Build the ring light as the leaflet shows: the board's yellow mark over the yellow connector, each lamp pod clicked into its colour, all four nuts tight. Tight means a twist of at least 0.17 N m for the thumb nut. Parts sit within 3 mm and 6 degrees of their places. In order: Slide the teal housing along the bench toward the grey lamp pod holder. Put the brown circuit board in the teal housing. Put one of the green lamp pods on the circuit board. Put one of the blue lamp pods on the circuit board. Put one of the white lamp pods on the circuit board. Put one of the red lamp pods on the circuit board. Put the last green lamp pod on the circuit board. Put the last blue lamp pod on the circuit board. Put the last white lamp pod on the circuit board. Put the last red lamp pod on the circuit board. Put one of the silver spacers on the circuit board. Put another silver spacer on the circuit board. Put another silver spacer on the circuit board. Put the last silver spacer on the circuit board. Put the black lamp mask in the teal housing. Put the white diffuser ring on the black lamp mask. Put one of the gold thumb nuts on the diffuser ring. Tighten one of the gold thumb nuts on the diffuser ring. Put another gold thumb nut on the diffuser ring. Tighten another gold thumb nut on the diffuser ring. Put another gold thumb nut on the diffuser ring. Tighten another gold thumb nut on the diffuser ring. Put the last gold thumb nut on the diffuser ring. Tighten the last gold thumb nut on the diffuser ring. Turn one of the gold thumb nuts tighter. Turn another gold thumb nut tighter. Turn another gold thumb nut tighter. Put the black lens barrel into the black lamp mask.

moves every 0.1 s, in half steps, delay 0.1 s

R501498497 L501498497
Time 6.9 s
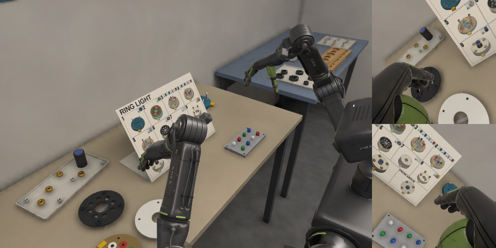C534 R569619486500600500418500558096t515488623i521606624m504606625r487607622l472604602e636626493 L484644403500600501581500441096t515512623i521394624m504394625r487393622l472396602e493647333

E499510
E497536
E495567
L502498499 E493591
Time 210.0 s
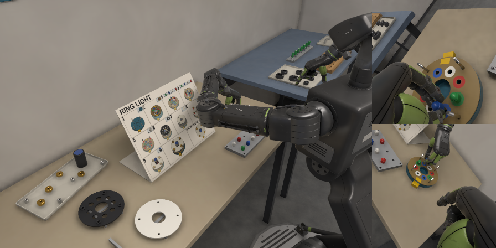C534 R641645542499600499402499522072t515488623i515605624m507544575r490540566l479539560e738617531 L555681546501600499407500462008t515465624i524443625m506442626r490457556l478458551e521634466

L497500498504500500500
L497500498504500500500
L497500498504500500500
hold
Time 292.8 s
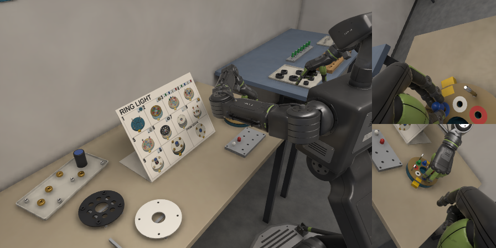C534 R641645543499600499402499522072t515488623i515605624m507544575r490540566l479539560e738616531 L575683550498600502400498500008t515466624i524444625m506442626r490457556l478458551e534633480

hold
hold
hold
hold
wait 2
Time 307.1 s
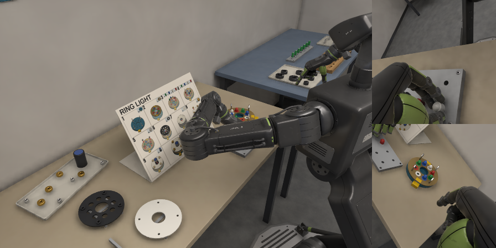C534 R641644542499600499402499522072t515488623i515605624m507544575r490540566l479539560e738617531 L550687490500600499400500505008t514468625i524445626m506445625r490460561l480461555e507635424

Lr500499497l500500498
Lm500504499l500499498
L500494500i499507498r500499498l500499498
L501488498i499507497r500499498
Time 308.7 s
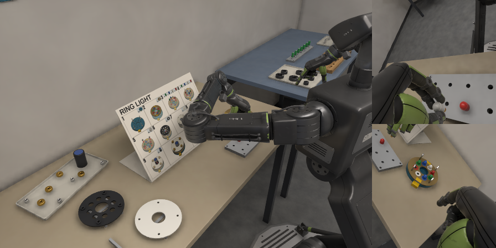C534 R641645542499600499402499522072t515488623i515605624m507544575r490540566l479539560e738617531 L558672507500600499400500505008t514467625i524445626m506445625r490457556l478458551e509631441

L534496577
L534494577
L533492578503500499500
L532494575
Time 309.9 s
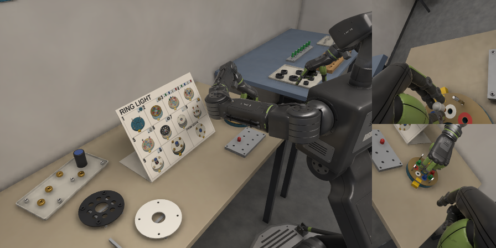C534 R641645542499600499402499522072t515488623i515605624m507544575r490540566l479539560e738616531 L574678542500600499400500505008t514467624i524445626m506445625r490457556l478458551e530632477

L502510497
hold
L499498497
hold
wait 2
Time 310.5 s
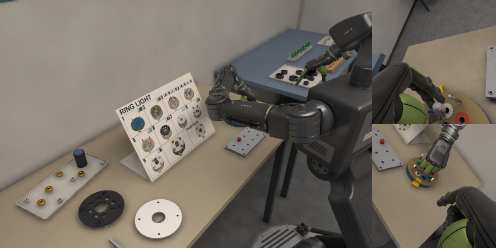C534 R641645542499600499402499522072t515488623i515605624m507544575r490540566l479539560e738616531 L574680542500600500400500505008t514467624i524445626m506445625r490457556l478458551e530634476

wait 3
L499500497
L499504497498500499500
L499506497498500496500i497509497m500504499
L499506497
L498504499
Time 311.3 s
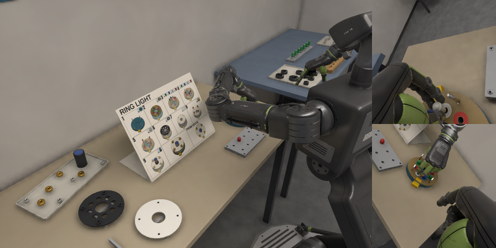C534 R641645542499600499402499522072t515488623i515605624m507544575r490540566l479539560e738616531 L574681542502600498400502505008t514467624i524445626m506445625r490457556l478458551e530634477

L499504497
L500504496
L500504496
L499504497
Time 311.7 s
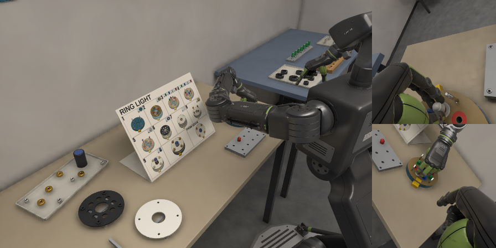C534 R641645542499600499402499522072t515488623i515605624m507544575r490540566l479539560e738616531 L574683542502600498400502505008t514467624i523445626m506445626r490457556l478458551e530635476

L498506499
L499506497
L499504497
L499504497
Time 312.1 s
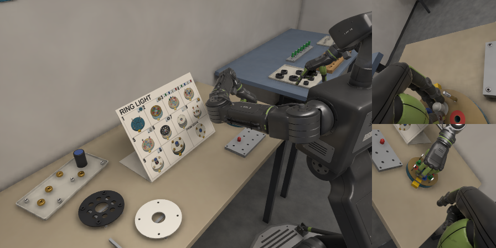C534 R641645542499600499402499522072t515488623i515605624m507544575r490540566l479539560e738616531 L574684542502600498400502505008t514467624i523445626m506445626r490457556l478458551e531636476

L499504497
L499506497
hold
L499498497
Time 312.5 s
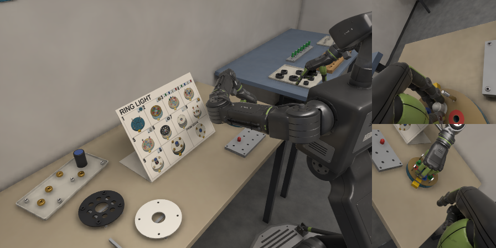C534 R641644542499600499402499522072t515488623i515605624m507544575r490540566l479539560e738616531 L574685542502600498400502505008t514468624i523445626m506445625r490457556l478458551e531637476

hold
hold
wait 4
Lt501493498i499505498m500502499
Lt500499500i500501500m500501500
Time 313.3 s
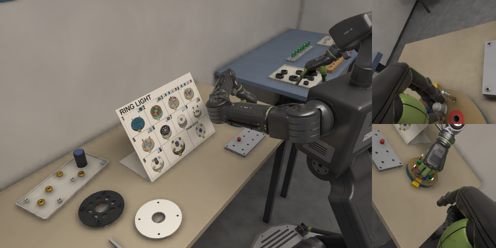C534 R641645542499600499402499522072t515488623i515605624m507544575r490540566l479539560e738616531 L574685542502600498400502505009t514468624i524445626m506445626r490457556l478458551e531637476

Lt500502500i500498500m500498500
Lt500504500i500496500m500496500
Lt500508500i500486500m500488500r500501502l500501501
Lt501510500i500486499m500486500r500501504l500502503
Lt501509500i500491499m500491500r500503505l501502506
Lt501507500i500498500r500501506l500500504
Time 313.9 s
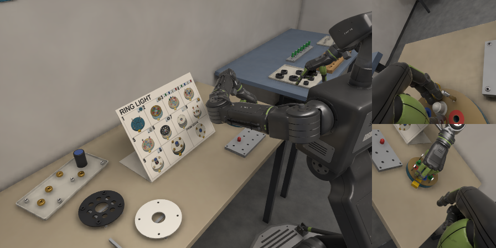C534 R641645542499600499402499522072t515488623i515605624m507544575r490540566l479539560e738616531 L574685542502600498400502505027t514475624i524433626m506434626r490458558l478459552e531637476

Li500501500l500500502
Lm500501500r500499503l500500502
Lt501501500r500500502
Lt500499500r500500502
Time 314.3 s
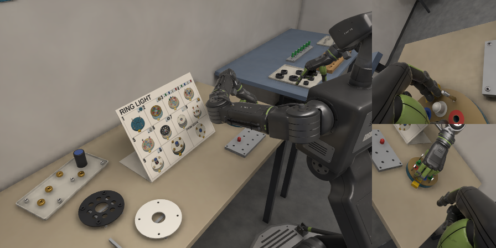C534 R641645542499600499402499522072t515488623i515605624m507544575r490540566l479539560e738616531 L574685542502600498400502505035t515481624i524432625m506432626r490459564l478460558e531637476

L499494497l500500501
L499488497t500498500l501501502
L499476497t500496500r500500501
L499462497t500494500
L497454493498500499500
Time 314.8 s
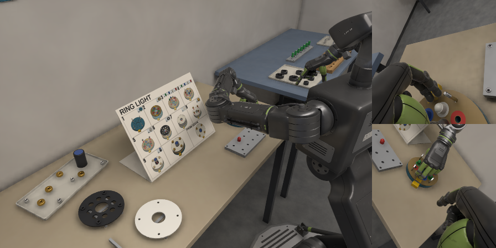C534 R641645542499600499402499522072t515488623i515605624m507544575r490540566l479539560e738616531 L574683542502600498400502505033t515479624i524432625m506432626r490459566l479461560e530636476

L496456488498496499500
L494468480500488500500
L491482473500478500500
L487492468500470500500
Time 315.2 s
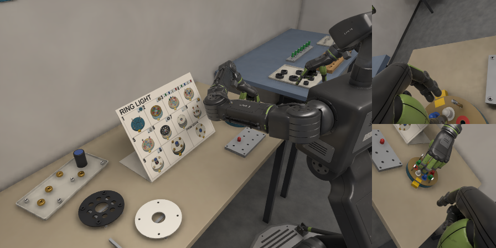C534 R641645542499600499402499522072t515488623i515605624m507544575r490540566l479539560e738616531 L573674540502600498400502501028t515475624i524432625m506432626r490460566l479461560e527632474

L487498465500468500500e460498448
L486498463500468500500
L487496461500468500500
L489496462500468500500
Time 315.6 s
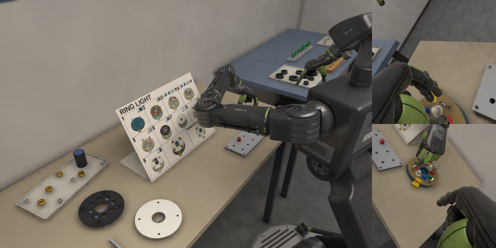C534 R641645542499600499402499522072t515488623i515605624m507544575r490540566l479539560e738616531 L570674533502600498403502477028t515474624i524432625m506432626r490460566l479461560e518632463

L489498462500468500500
L487498461500468500500
L487498461500468500500
L487498461500468500500
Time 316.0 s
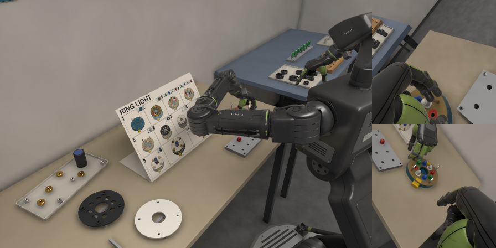C534 R641645542498600499402499522072t515488623i515605624m507544575r490540566l479539560e738616531 L568673525502600499411501454028t515474624i524432625m506432626r490460566l479461560e512632450

L487498461500468500500
L487496461500468500500
L487496461500468500500
L487496461500468500500
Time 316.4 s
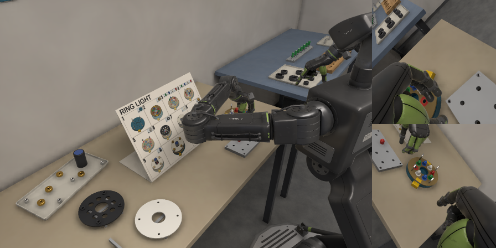C534 R641645542499600499402499522072t515488623i515605624m507544575r490540566l479539560e738616531 L565673517502600500425501433028t515474624i524432625m506432626r490460566l479461560e508630438

L489496462500468500500e493484452
L489498462500468500500
L487498461499468502500
L488500459499468502500
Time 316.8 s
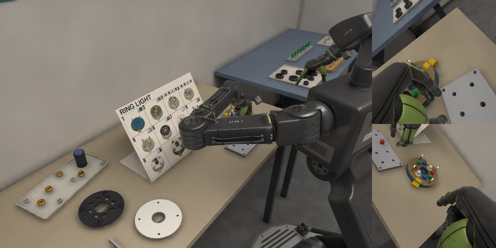C534 R641644542499600499402499522072t515488623i515605624m507544575r490540566l479539560e738616531 L563672509502600500444501417028t515474624i524432625m506432626r490460566l479461560e506628427

L489498462500468500500
L488498466500470500500
L490502475500474500500
L494512480498482499500
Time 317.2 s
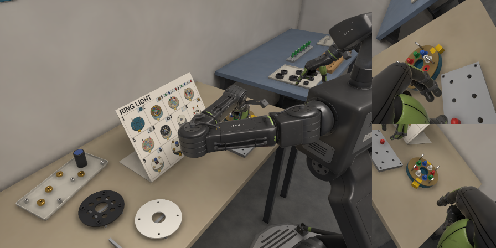C534 R641644542499600499402499522072t515488623i515605624m507544575r490540566l479539560e738616531 L560673502501600501466501406028t515474624i524432625m506432626r490460566l479461560e506627417

L495524482497492501500
L496530488499498502500
L499524494
L500514500
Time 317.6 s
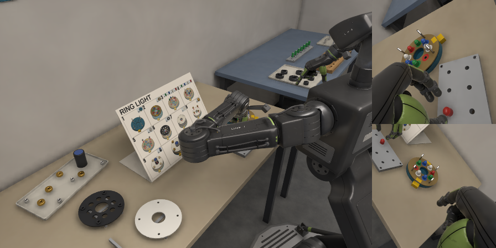C534 R641644542499600499402499522072t515488623i515605624m507544575r490540566l479539560e738616531 L559677498501600500474500403028t515474624i524432625m506432626r490460566l479461560e506628413

L502506501
hold
hold
hold
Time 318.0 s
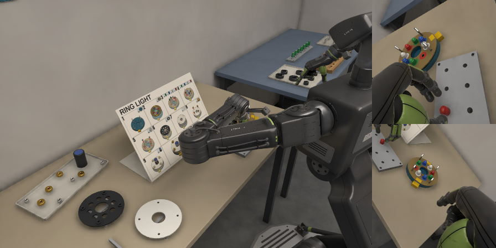C534 R641644542499600499402499522072t515488623i515605624m507544575r490540566l479539560e738616531 L559679498501600500474500404028t515474624i524432625m506432626r490460566l479461560e507629413

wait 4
L498504499
L497510498
L496518500
L496522500
L498522499
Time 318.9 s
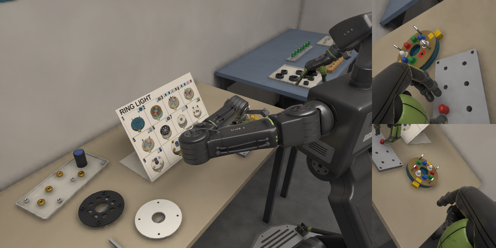C534 R641644542499600499402499522072t515488623i515605624m507544575r490540566l479539560e738616531 L558682498501600500474500404028t515474624i524432625m506432626r490460566l479461560e507630413

L500518500
L500514500
L500510500
L501506498
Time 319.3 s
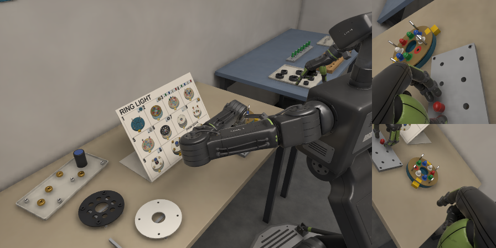C534 R641644542499600499402499522072t515488623i515605624m507544575r490540566l479539560e738616531 L558686499501600500474500404028t515474624i524432625m506432626r490460566l479461560e507632413

hold
hold
hold
Lt500496500i500505500m500505500
hold
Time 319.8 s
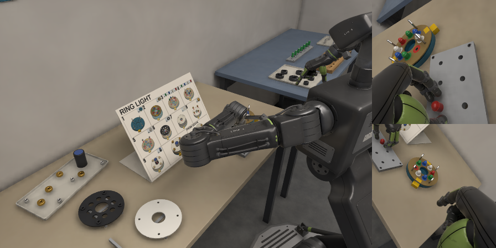C534 R641644542499600499402499522072t515488623i515605624m507544575r490540566l479539560e738616531 L558687499501600500474500404028t515474624i524432625m506432626r490460566l479461560e507632413

Lt500496500i500505500m500506500
Lt499496500i500505500m500506500
Lt499496500i500505500m500506500
Lt500496500i500505500m500506500
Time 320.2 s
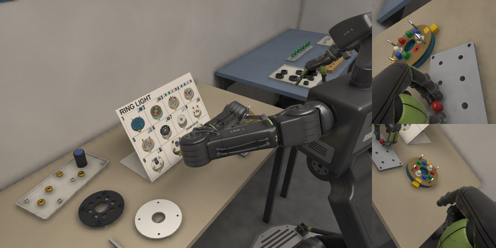C534 R641644542499600499402499522072t515488623i515605624m507544575r490540566l479539560e738616531 L558687499501600500474500404015t515469624i524439626m506440626r490460566l479461560e507632413

Lt500496500i500506500m500501500
Lt500501500i500506500
Li500506500
Lt500495499i499502499m500504499l500500499
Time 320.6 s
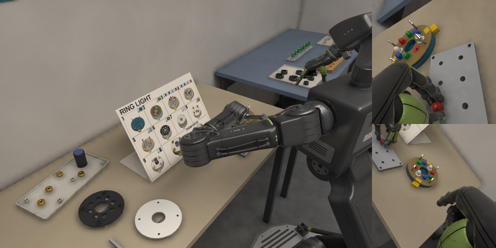C534 R641644542499600499402499522072t515488623i515605624m507544575r490540566l479539560e738616531 L558687499501600500474500404011t515468625i524444626m506441626r490460566l479461560e507632413

Lt501489498i499503498m500506498r500500497l500500498
Lt501486496i498505497m500507497l500500497
Lt501491498i499504498m500506498r500500497
Lr500500497l501500497
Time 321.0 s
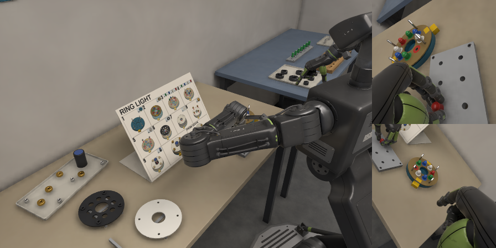C534 R641644542499600499402499522072t515488623i515605624m507544575r490540566l479539560e738616531 L558687499501600500474500404008t515466625i524445625m507442626r491460563l479461557e507632413

hold
Lt500491497m499506497r500500497l501499498
Lr499500497l500500498
Lt500490497l500500498
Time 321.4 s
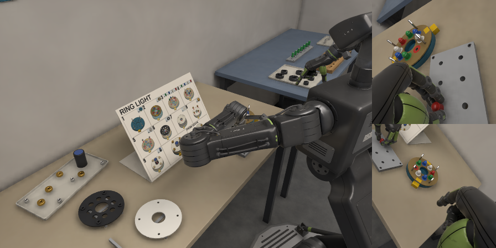C534 R641644542499600499402499522072t515488623i515605624m507544575r490540566l479539560e738616531 L558687499501600500474500404008t515466625i524445625m506442626r491460560l480460555e507632413

Lr500499497l500500498
Ll500499498
L498498499m500507497r500499498
L498492499r499499499l500499499
L500486500t500489497l500499499
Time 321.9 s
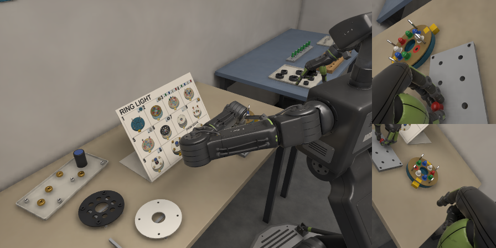C534 R641644542499600499402499522072t515488623i515605624m507544575r490540566l479539560e738616531 L558687499501600500474500404008t515466624i524445625m506442626r490459557l479460552e507632413

L500482500r500499499
L500478500r500498499l500499499
L500474500
L500472500
